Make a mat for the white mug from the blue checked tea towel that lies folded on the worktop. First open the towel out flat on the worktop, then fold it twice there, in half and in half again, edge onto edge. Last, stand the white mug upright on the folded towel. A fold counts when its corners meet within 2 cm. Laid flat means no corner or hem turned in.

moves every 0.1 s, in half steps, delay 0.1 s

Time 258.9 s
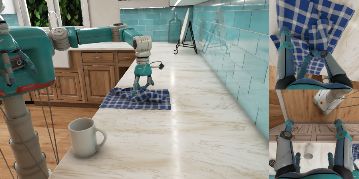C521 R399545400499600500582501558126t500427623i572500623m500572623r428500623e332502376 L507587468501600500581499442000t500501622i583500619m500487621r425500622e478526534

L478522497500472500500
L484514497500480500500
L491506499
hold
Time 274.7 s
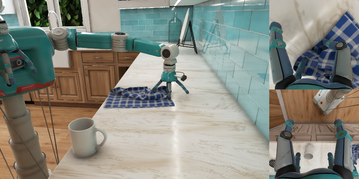C521 R399545400499600500582501558126t500427623i572500623m500572623r428500623e332502376 L540599481500600500492500400069t500543623i595500609m500461622r406500611e479537519

L500502506t500513500m500481500r498500498
L500502506t500514500m500480500r498500498
Lt500505500m500483499
Lt500499500m500489499r498500498
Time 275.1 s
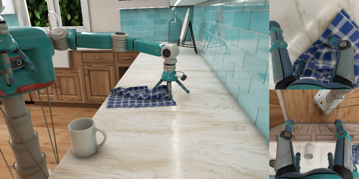C521 R399546400499600500582501558126t500427623i572500623m500572623r428500623e332502376 L541599482500600500491500400099t500556623i596500609m500445623r408500612e479537520

Lt500497500r496500496
Lt500493500m500505501
Lt500490500i498500501m500515502r497500498
L499500503500500500500t500483499i496500503m500526500r500500499
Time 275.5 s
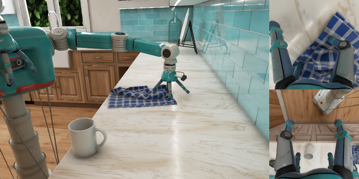C521 R399546400499600500582501558126t500427623i572500623m500572623r428500623e332502376 L541599482500600500491500400099t500552623i596500609m500440622r408500612e479537519

Lt500478497i495500504m500537497r503500502
Lt500484497i495500504m500530496r505500504
Lt500491498i495500504m500516497r505500504
Lt500489498i495500504m500511497r506500504
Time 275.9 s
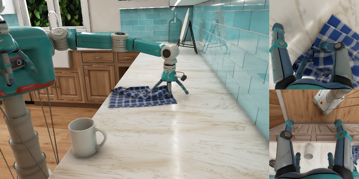C521 R399546400499600500582501558126t500427623i572500623m500572623r428500623e332502376 L541599482500600500491500400045t500530621i590500613m500472621r410500614e479537520

Lt500493500i494500504m500503500r506500504
Lt500495501i494500504m500500501r506500504
Li495500503m500498502r505500503
Lt500500501m500497502r501500501
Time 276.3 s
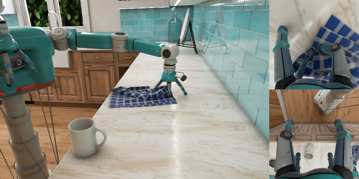C521 R399546400499600500582501558126t500427623i572500623m500572623r428500623e332502376 L541599482500600500491500400034t500523621i584500618m500476620r416500618e479537520

Lt500500501i499500500r498500499
Li503500498r496500497
Lt500501501i506500496m500497501r493500495
Li507500496m500497502r493500494
Li506500496r492500494
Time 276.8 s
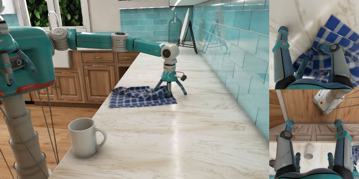C521 R399546400499600500582501558126t500427623i572500623m500572623r428500623e332502376 L541599482500600500491500400035t500523622i584500618m500475621r415500617e479537520

Li505500497r494500495
Li504500496
Lr496500497
hold
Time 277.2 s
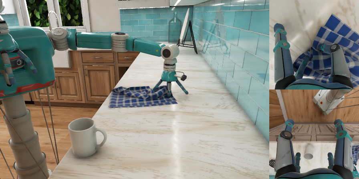C521 R399546400499600500582501558126t500427623i572500623m500572623r428500623e332502376 L541599482500600500491500400036t500524622i591500613m500474622r409500613e479537520

L499488503t500496499i501500500m500503499
L499470503t500493498i497500502m500508498r501500501
L499444498t500486494i495500504m500518492r503500503
L499424492t500481490i495500504m500527485r505500504
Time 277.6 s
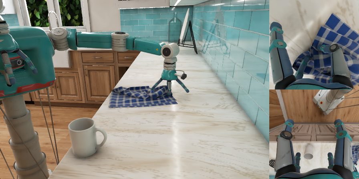C521 R399546400499600500582501558126t500427623i572500623m500572623r428500623e332502376 L541596482500600500491500400031t500521622i593500611m500476621r406500611e479536520

L500426475t500483491i494500504m500524486r506500504
L497440454t500510507i507500495m500490508r495500496
L498456450t500508506i506500495m500491508r495500496
L499468460t500513507i508500494m500485510r493500494
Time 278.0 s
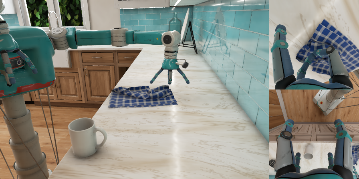C521 R399545400499600500582501558126t500427623i572500623m500572623r428500623e332502376 L540582476500600500491500400000t500507616i589500614m500496614r411500614e480530516

L499480477t500505502
hold
Lt500501500m500497501r497500497
Lt500501500r498500498
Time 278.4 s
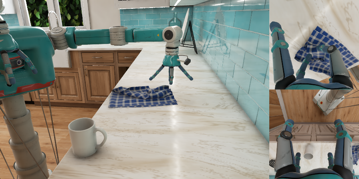C521 R399546400499600500582501558126t500427623i572500623m500572623r428500623e332502376 L540577470500600500491500400023t500518623i595500610m500482623r406500611e479528509

Lt500498500m500502500
L487498498t500495500m500505500
L468498494500498500500r497500497
L442500490t500495500m500506500
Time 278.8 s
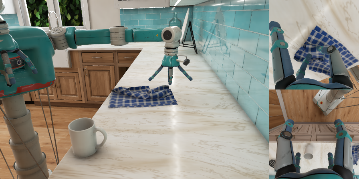C521 R399546400499600500582501558126t500427623i572500623m500572623r428500623e332502376 L538578469500600500491500400019t500516623i596500609m500483623r407500611e479528510

L419500485500496500500t500496500m500506499
L404500484500494500500t500496500m500506499
L401502483t500495500m500506500
L401502481499496503500t500495500
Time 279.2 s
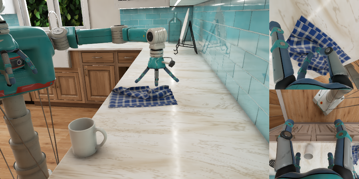C521 R399546400499600500582501558126t500427623i572500623m500572623r428500623e332502376 L520578466501600500494500400008t500511623i596500609m500490623r407500611e479527524

L400502479499494503500t500495500m500505500
L400502479t500495500m500506500
L401504481500496500500t500498499m500504498r497500497
L408512485500494500500t500492495i499500501m500513492r498500498
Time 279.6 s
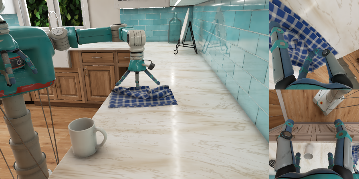C521 R399546400499600500582501558126t500427623i572500623m500572623r428500623e332502376 L499580461500600500497500400000t500505624i596500609m500494624r407500611e478526531

L418522488t500485490i496500503m500523484r501500501
L432532492501496502500t500492496i493500506m500512494r506500505
L442540497501496502500t500497499m500505498
L451544500i495500504r502500502
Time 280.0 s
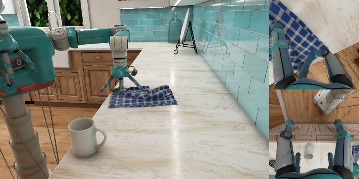C521 R399546400499600500582501558126t500427623i572500623m500572623r428500623e332502376 L483585459500600500500500400000t500504623i592500612m500496623r409500613e478528531

L456544500498498501500t500497498i499500501m500505497r499500499
L468538500i501500499
L485528501500498500500m500505497
L494522502t500497498m500504497r497500498
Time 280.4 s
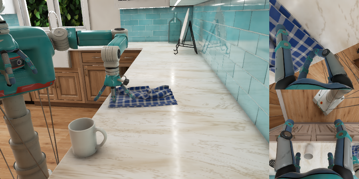C521 R399546400499600500582501558126t500427623i572500623m500572623r428500623e332502376 L474595459500600500502500400000t500505623i589500615m500495623r413500616e479532530

L499522503
L498516501
L498504501t500496498i503500497m500506497
Lt500489493m500518488
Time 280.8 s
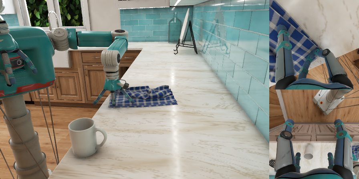C521 R399545400499600500582501558126t500427623i572500623m500572623r428500623e332502376 L473599458500600500503500400000t500504622i587500616m500496622r411500614e479535530

Lt500481486i502500498m500528477
Lt500479484i501500500m500530474r502500502
Li499500500r504500503
L494500502500502500500t500479484i499500500m500530474
L484500501500510500500i498500502r503500502
L473500501500516500500i494500503
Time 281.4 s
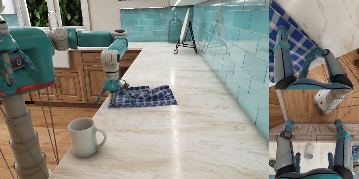C521 R399546400499600500582501558126t500427623i572500623m500572623r428500623e332502376 L473599459500600500502500400000t500504622i585500617m500497622r413500616e479535530

L466500501500518500500
L465500502500518500500r502500501
L466500501501518502500i496500502
L475500502501514502500i496500502r502500501
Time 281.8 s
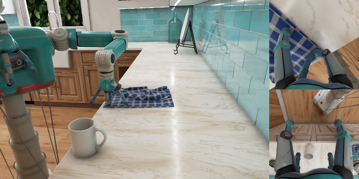C521 R399546400499600500582501558126t500427623i572500623m500572623r428500623e332502376 L467599458501600500490500401000t500503622i579500620m500497622r415500618e479535529

L486500503r503500502
Lr503500502
hold
Lr501500500
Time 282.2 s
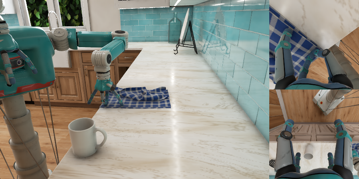C521 R399546400499600500582501558126t500427623i572500623m500572623r428500623e332502376 L463599459500600500484500401000t500503622i576500621m500497622r419500620e479536529

L499492503r499500499
L501472502r500500499
L506452504t500481486i501500500m500528476r499500500
L517442511500498500500t500492493i508500496m500515488r494500497
L532440521500494500500t500509499i512500493m500494498r489500493
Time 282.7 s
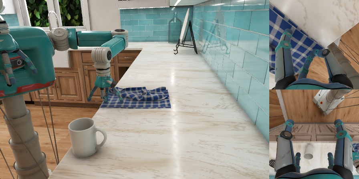C521 R399546400499600500582501558126t500427623i572500623m500572623r428500623e332502376 L464594459500600500484500401000t500503622i576500622m500496622r419500620e479533530

L556444534500488500500t500515501i516500489m500483501r488500491
L572450543500486500500t500515502i513500490
L578452547500486500500i509500493r494500495
L578454547500484500500r496500497
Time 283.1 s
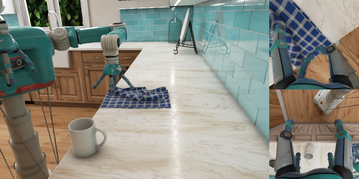C521 R399546400499600500582501558126t500427623i572500623m500572623r428500623e332502376 L475582466500600500491500400018t500516622i591500613m500485622r407500612e477524538

L578458549502484499500
L583464550502484499500i502500499
L585474551499484498500
L583482552499484498500r498500498
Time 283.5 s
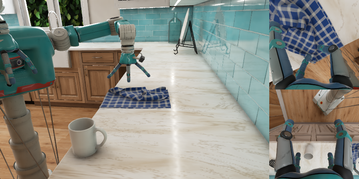C521 R399546400499600500582501558126t500427623i572500623m500572623r428500623e332502376 L493573476500600500504500400028t500521623i596500609m500480623r405500610e473517546

L584490554500484500500
L576496550500486500500
L560498539502490499500
L538498525501494497500
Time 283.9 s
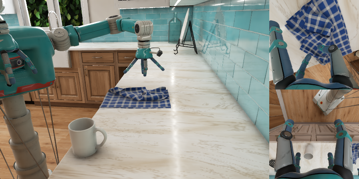C521 R399546400499600500582501558126t500427623i572500623m500572623r428500623e332502376 L512571487499600500515500401028t500521623i597500608m500480623r405500610e472516548

L515498512
L501498504500498500500
hold
hold
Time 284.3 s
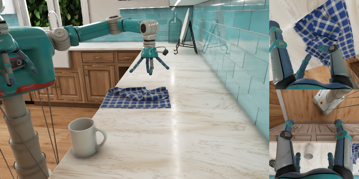C521 R399546400499600500582501558126t500427623i572500623m500572623r428500623e332502376 L517571491500600500518500402028t500521623i597500608m500480623r405500610e472517548

hold
L490512514
L482528527
L477540537500498500500
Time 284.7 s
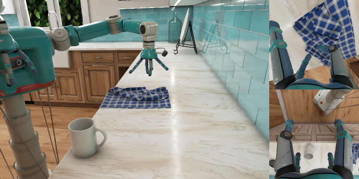C521 R399546400499600500582501558126t500427623i572500623m500572623r428500623e332502376 L516574492500600500518500402028t500521623i597500608m500480623r405500610e472516549

L473548543500496500500
L469552546
L471548546500498500500
L477540537
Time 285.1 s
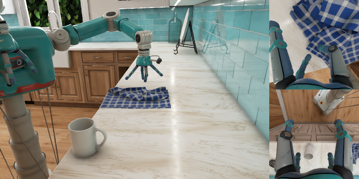C521 R399546400499600500582501558126t500427623i572500623m500572623r428500623e332502376 L510585502500600501520501402028t500521623i597500608m500479623r405500610e467512555

L482528527498498501500
L490514514
L498502505
hold
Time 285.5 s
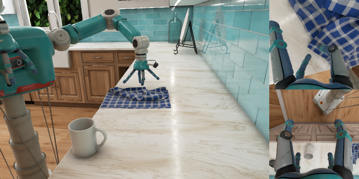C521 R399546400499600500582501558126t500427623i572500623m500572623r428500623e332502376 L507591506500600500521500402028t500521623i597500608m500479623r405500610e465509558

hold
L498508501501494497500
L496520501501490497500
L496524501500490500500
L498520501500492500500
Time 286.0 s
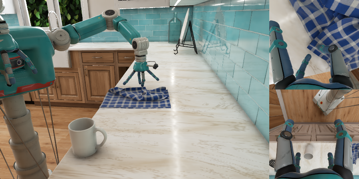C521 R399546400499600500582501558126t500427623i572500623m500572623r428500623e332502376 L507592506501600500524500403028t500521623i597500608m500479623r405500610e465510558

L500518500
L500516500
hold
L499500503
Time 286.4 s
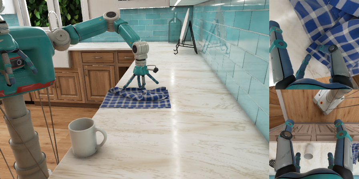C521 R399546400499600500582501558126t500427623i572500623m500572623r428500623e332502376 L507598506500600500529500404028t500521623i597500608m500479623r405500610e466512557

Lt500496500m500504500
Lt500495500m500505500
Lt500495500m500505500
Lt500495500m500505500
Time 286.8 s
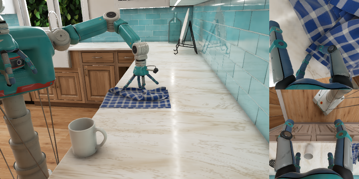C521 R399546400499600500582501558126t500427623i572500623m500572623r428500623e332502376 L507598506500600500529500404023t500518623i597500608m500482623r405500610e466512557

Lt500495500m500505500
Lt500495500m500506500
Lt500495500m500506500
L500498500t500495500m500507499
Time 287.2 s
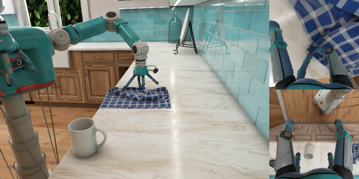C521 R399546400499600500582501558126t500427623i572500623m500572623r428500623e332502376 L507598507500600500529500404012t500512623i597500608m500486624r405500610e466512557

Lt500495500m500507499
Lt500495500m500507499
Lt500495500m500507500
Lt500494499m500509501
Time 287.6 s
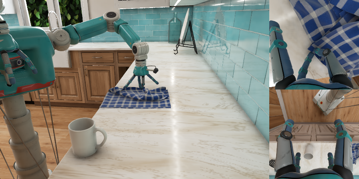C521 R399546400499600500582501558126t500427623i572500623m500572623r428500623e332502376 L507598506500600500529500404003t500507624i597500608m500491625r405500610e466512557

Lt500493499m500510499r499500499
Lt500492496m500514493
Lt500483489i497500502m500530483r501500501
Lt500475481i495500505m500542470r503500503
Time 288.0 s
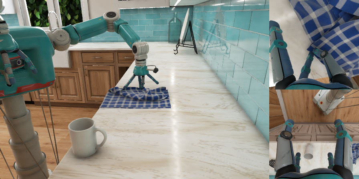C521 R399546400499600500582501558126t500427623i572500623m500572623r428500623e332502376 L507598506501600500529500404000t500505625i597500608m500492628r405500610e466512557

Lt500474480i495500504m500545466r506500504
Li495500504r506500505
Li495500504r505500504
Li495500504r506500504
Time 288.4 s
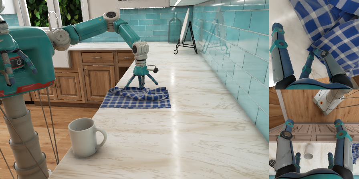C521 R399546400499600500582501558126t500427623i572500623m500572623r428500623e332502376 L507598506501600500529500404000t500505625i591500613m500493628r411500614e466512557

Li494500504r504500503
Li494500504
Li495500503r502500501
L498490501i495500503r501500500
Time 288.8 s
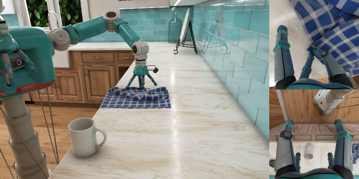C521 R399546400499600500582501558126t500427623i572500623m500572623r428500623e332502376 L507598506501600500529500404000t500505625i585500617m500493628r415500617e466512557

L497474503
L493458504500504500500r502500501
L485450505498510501500i498500501r505500503
L481450506500514500500
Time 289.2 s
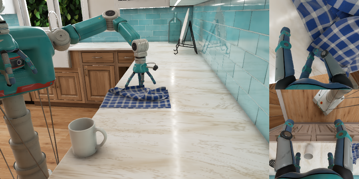C521 R399546400499600500582501558126t500427623i572500623m500572623r428500623e332502376 L506594507500600501528501404000t500505624i581500620m500493628r417500618e465509558

L498500501500500500500
L501496502500500500500i499500500
L501496502m500544465
Li498500501
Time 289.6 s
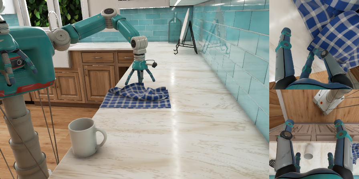C521 R399546400499600500582501558126t500427623i572500623m500572623r428500623e332502376 L505591507501600500526500403000t500504624i579500621m500493628r421500621e464507559

Li497500501
hold
hold
hold
